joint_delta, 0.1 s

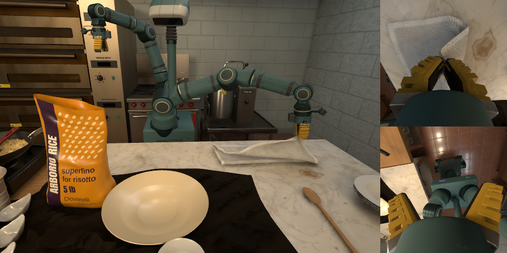R joints -44 19 6 77 -15 99 49, 390 48 448, 0 0 -100, 0 -100 0, 87. L joints -2 -62 -120 43 -35 73 23, -572 472 117, -12 6 -99, 26 97 2, 1. Torso joints 128. Camera 5 1302 490, -8 -93 -36, -100 8 2

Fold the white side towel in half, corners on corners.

L519482492490503501521501
